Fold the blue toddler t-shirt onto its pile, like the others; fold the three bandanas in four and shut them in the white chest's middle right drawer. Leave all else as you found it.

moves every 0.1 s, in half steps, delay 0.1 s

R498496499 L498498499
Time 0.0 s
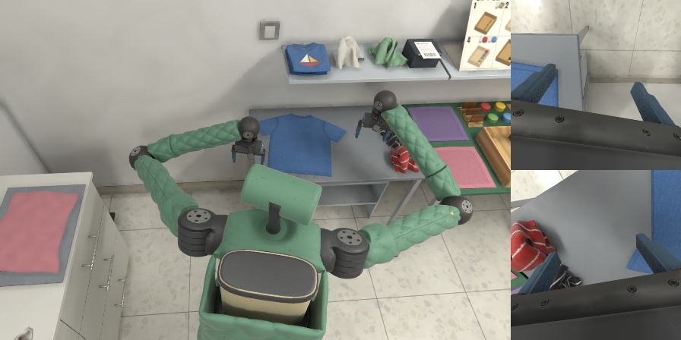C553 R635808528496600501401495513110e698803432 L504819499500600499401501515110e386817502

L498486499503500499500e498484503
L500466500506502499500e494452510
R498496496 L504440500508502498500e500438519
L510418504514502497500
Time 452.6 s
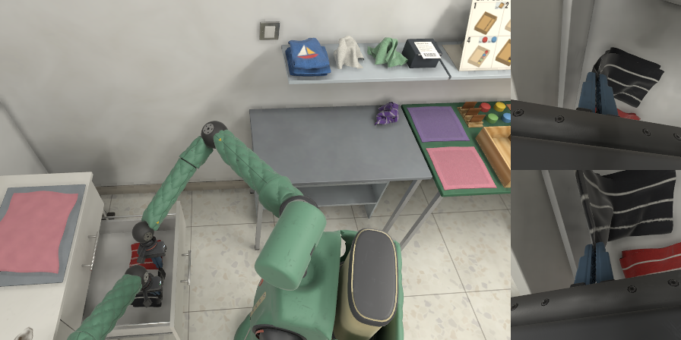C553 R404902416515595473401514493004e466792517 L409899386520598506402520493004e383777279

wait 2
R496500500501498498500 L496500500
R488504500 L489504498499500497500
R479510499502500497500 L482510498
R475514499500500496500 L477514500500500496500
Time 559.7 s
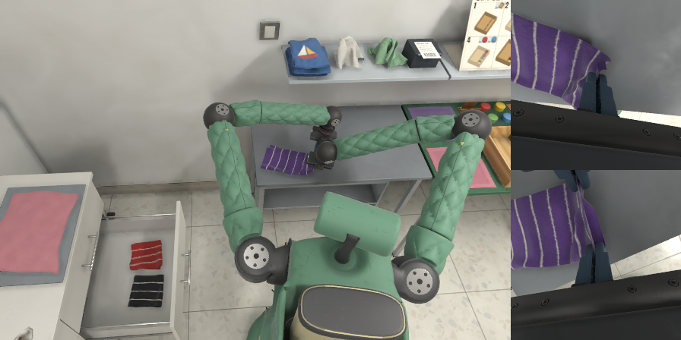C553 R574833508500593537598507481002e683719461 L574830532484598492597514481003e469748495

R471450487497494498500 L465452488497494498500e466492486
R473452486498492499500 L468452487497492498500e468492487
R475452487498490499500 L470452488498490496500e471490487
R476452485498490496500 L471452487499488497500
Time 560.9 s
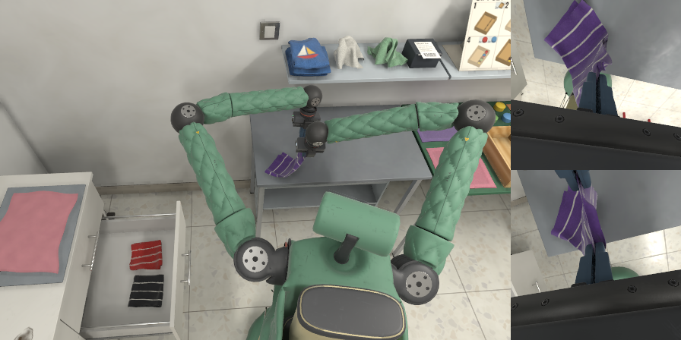C553 R558802501498595533600500506002e676704455 L552800524495599485600506505003e443737481

R489442495499474497500e506496494 L471444487499476497500e470486477
R491444495500476496500e506496494 L471444487499476497500e471484475
R491444495500476496500e506502499 L472444488499474497500e473488476
R493450496499474497500e511510502 L475450491499474497500e475492480
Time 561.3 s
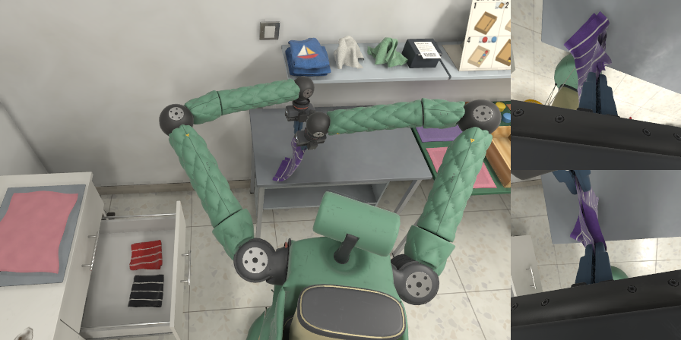C553 R555790500495595532597497524002e678701452 L545789521500599484597503523003e435733475

R495454497499474497500 L478456494499474497500e478494482
R498462499501474498500 L482460496499474497500e482494484
R498466499500474500500 L482464496499474497500e485496486
R502470501500474500500 L483468497500474500500e487494487
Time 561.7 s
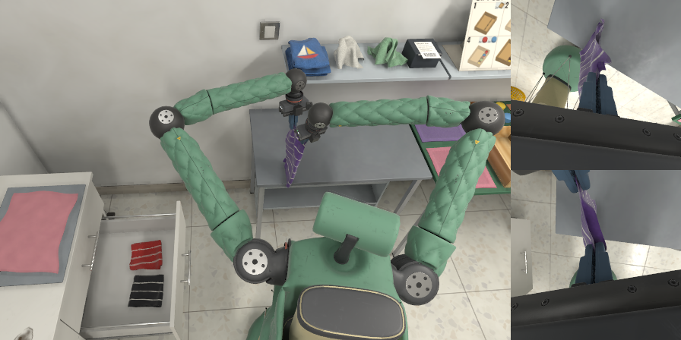C553 R553781499491595530591495542002e680702451 L539780518506599484591501541003e429730469

R502472504500474500500 L483470497500474500500e490494489
R503472507500472500500 L486472496500474500500e492494490
R503474511500472500500 L487474499500472500500e492496490
R502480513500474500500 L488478500500474500500e495496492
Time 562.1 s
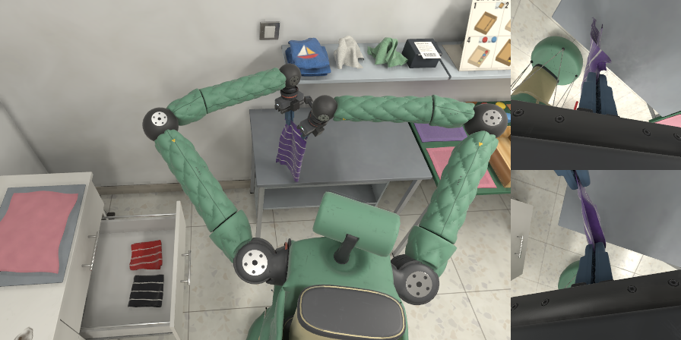C553 R553775501485595528580495560002e684705451 L535774517509599486581501559003e425727465

R503482514500476500500 L489482498500476500500
R504486512500480500500 L494486499500478500500
R505492508502484501500 L497490498500484500500
hold
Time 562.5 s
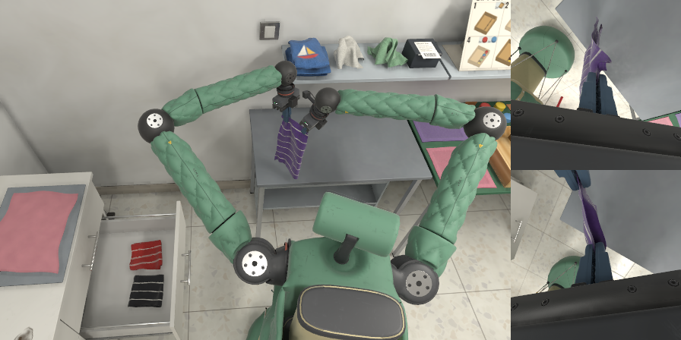C553 R553771504481595524568495573002e686709453 L533770516512599488569501573003e422726461

R503496499
R501496498500500500500
hold
hold
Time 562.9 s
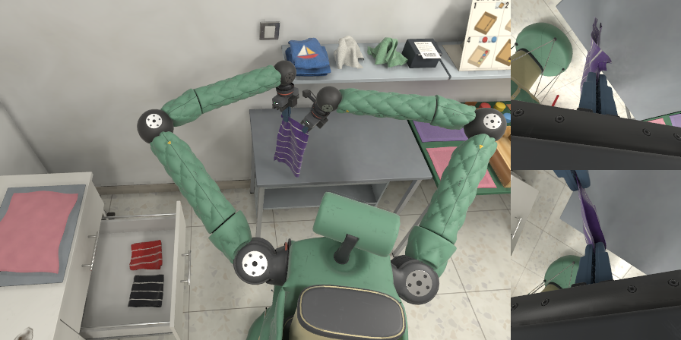C553 R554771504480595524565495576002e687711453 L533770516512599488566501575003e422726461

hold
L504496498
R505496496
L504496498502498501500
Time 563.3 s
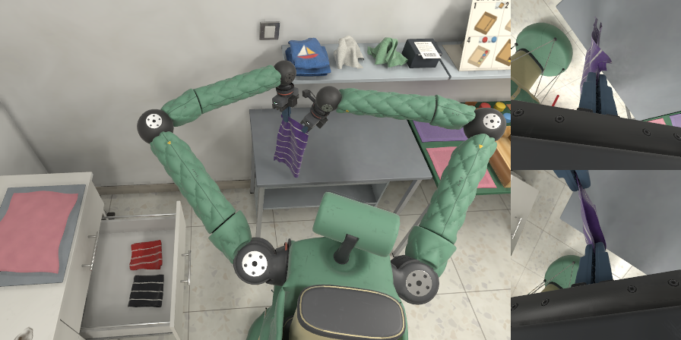C553 R553771504480595524565495576002e687711453 L533770516512598488566501575003e422726461

hold
hold
hold
R501498498
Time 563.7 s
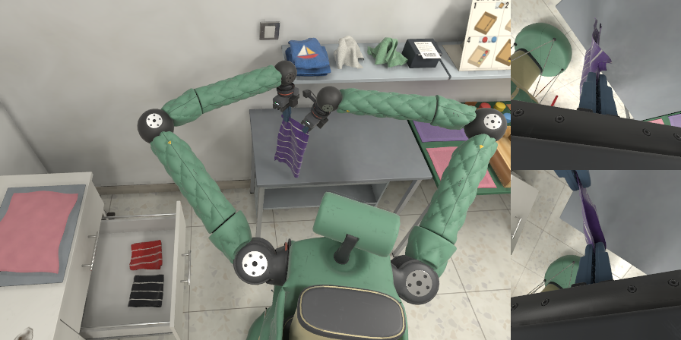C553 R554771504480595524565495576002e687711453 L533770516512599489566501575003e422726461

hold
hold
hold
hold
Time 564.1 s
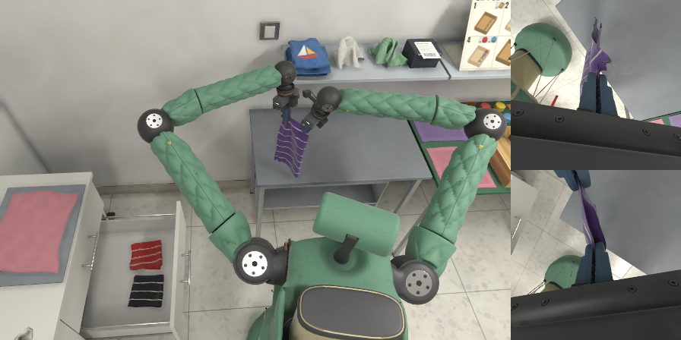C553 R554771504480595524565495576002e687711453 L533770516512599489566501575003e422726461

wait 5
B500500502
B500500508
B501501516
B501502522
B501502529
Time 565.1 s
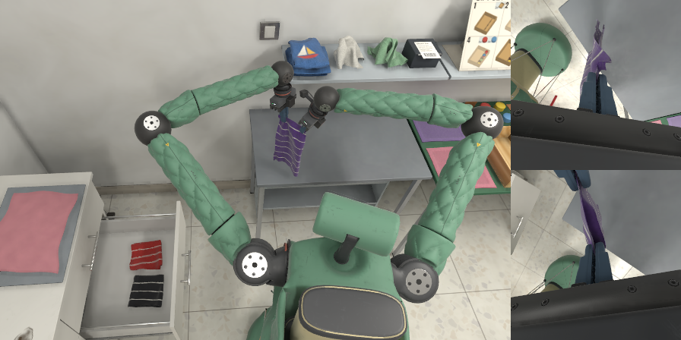C553 R550771504479595524563495577002e684711456 L529770516512599489564501577003e419726458

B501502537
B502502543
B502503550
B502504555
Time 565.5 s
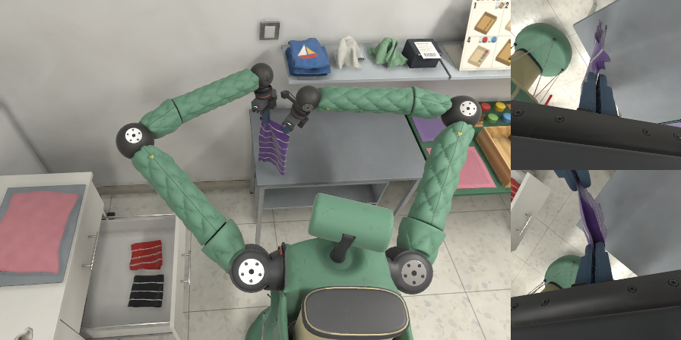C553 R532771502477595521555495584002e671711469 L510770512513599490555501583003e407726442

B502504560
B502504566
B503504571
B503504574
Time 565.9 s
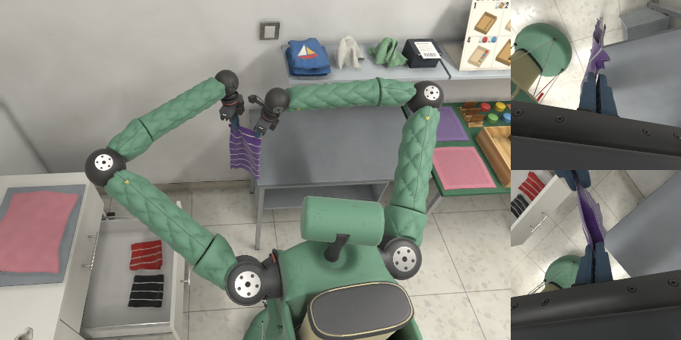C553 R502771495473595517539495592002e645711488 L479770500515599493539501592003e390726413

B503505577
B503505581
B503505584
B503505584
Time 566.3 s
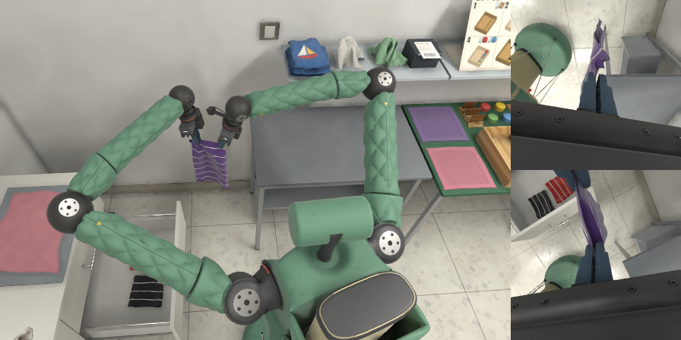C553 R467771479470595510517495598002e608711504 L443770478516599497517501599003e377726373

B503506583
B503506585
B503505585
B502505581
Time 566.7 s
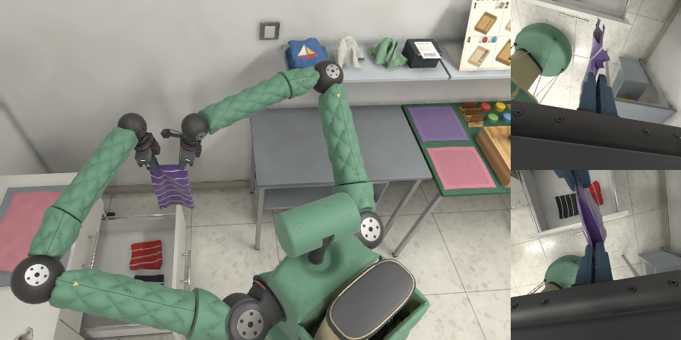C553 R434771451469595502491495599002e563711511 L411770445517599501491501600003e373726326

B502505582
B503505579
B503505577
B503504571
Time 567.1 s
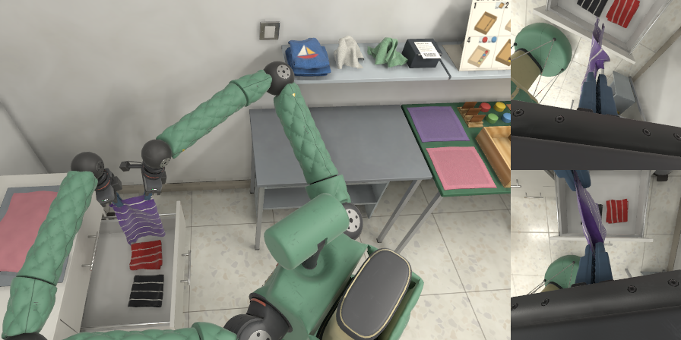C553 R410771418469595494467495594002e521711508 L389770406516599505468501595003e381726282

B502504567
B502504563
B502503556
B502503552
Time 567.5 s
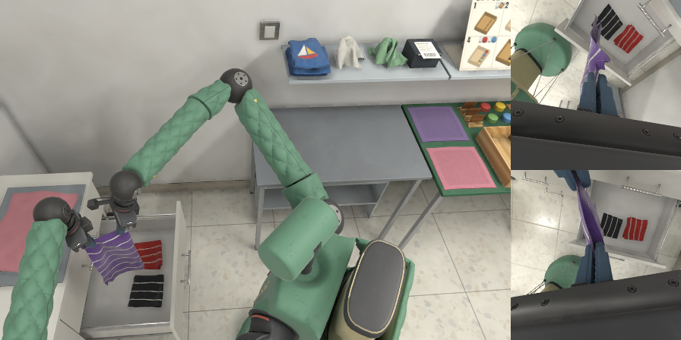C553 R396771386471595488449495586002e486711497 L378770370515599508449501586003e396726247

L503498502 B502503545
B501502540
B501502533
B501502526
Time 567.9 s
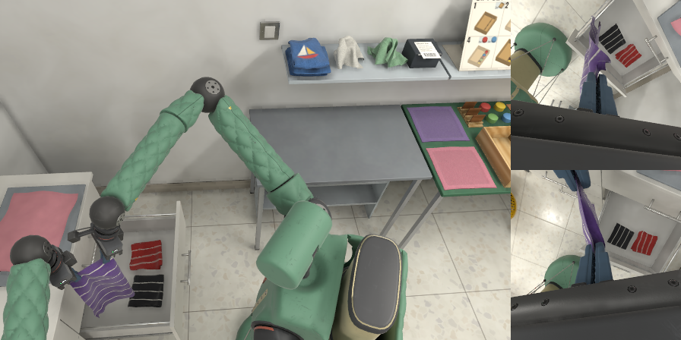C553 R390771363473595484437495578002e465711486 L375770345513599510437501578003e410726226

B501501518
B500500512
hold
hold
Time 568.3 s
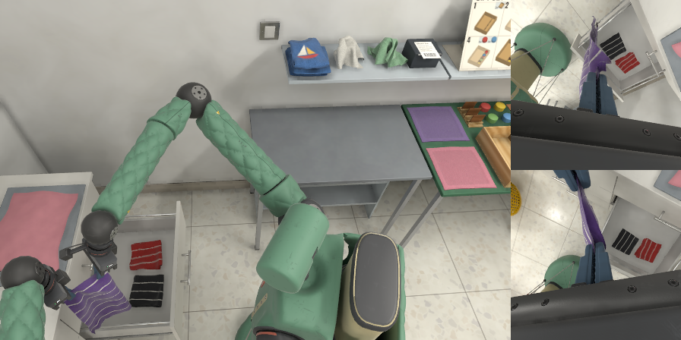C553 R389771353474595483432495574002e456711480 L375770334513599511433501574003e417726217

hold
hold
hold
hold
